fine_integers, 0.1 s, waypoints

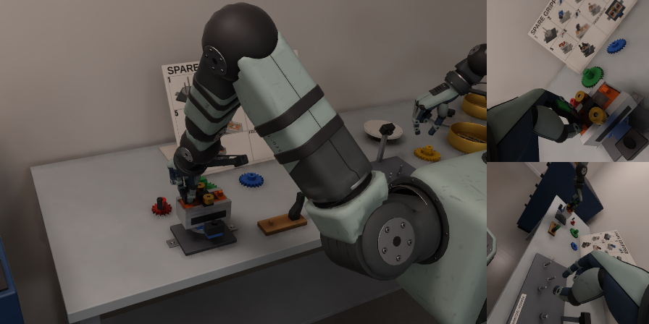R 431 -281 1018, 0 -1 -100, 42 91 -1, 10, tips 12 23 104, 12 56 105, 5 37 62, -8 34 55. L 498 298 941, 3 -1 -100, -100 2 -3, 13, tips 12 -24 105, 20 -50 106, 6 -49 106, -9 -37 47. Base. Camera -292 611 1520, 75 -42 -51, -46 -89 6
43057,-28136,101799,-6827,-30650,108,1017,1239,2330,10423,1244,5555,10522,508,3658,6183,-847,3356,5547,49802,29838,94099,-21835,22375,-402,1291,1243,-2425,10465,1969,-5003,10567,585,-4948,10574,-905,-3661,4675,0,0,0

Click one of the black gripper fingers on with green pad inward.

43088,-28148,101784,-6828,-30649,111,1089,1245,2313,10425,1232,5625,10520,498,3671,6208,-846,3355,5557,49815,29855,93868,-21829,22379,-417,0,1335,-4059,9957,1871,-4163,10270,465,-4040,10162,-907,-3572,4670,11,-1,-4
